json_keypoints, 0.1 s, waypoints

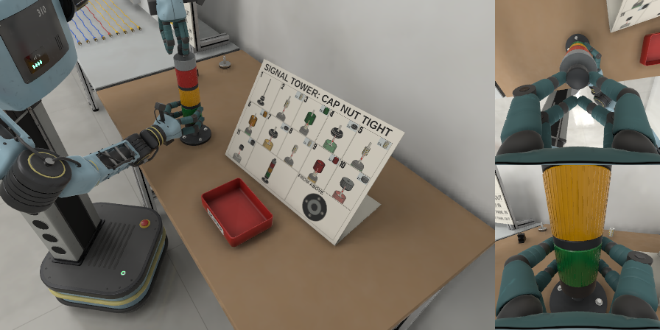R 436 109 96, 47 88 0, 88 -47 0, 49, tips 19 -32 130, 19 33 131, -19 33 131, -19 -32 131. L 421 100 300, 0 0 -100, 51 -86 0, 24, tips 19 20 131, 19 -20 131, -19 -7 126, -19 7 126. Base. Camera 724 -711 691, -10 71 -70, 99 14 0
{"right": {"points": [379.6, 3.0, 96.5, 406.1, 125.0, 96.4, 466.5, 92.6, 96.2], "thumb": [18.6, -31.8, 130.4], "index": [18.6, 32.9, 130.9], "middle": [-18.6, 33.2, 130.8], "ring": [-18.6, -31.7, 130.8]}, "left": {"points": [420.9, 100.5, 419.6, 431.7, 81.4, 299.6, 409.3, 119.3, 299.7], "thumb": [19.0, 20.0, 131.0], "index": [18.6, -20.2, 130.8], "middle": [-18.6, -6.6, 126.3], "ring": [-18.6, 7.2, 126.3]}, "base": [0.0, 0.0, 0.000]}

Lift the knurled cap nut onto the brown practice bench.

{"right": {"points": [378.3, 3.7, 96.8, 412.4, 122.0, 96.1, 460.2, 95.6, 96.5], "thumb": [18.6, 0.3, 119.3], "index": [18.6, -16.9, 103.0], "middle": [-18.6, -16.9, 104.9], "ring": [-18.6, 17.2, 105.2]}, "left": {"points": [436.2, 90.7, 421.6, 450.7, 89.7, 301.6, 421.4, 91.2, 301.7], "thumb": [19.1, 8.8, 127.3], "index": [18.6, -4.4, 125.6], "middle": [-18.6, -4.9, 125.5], "ring": [-18.6, 5.5, 125.4]}, "base": [-0.4, 0.1, -0.001]}
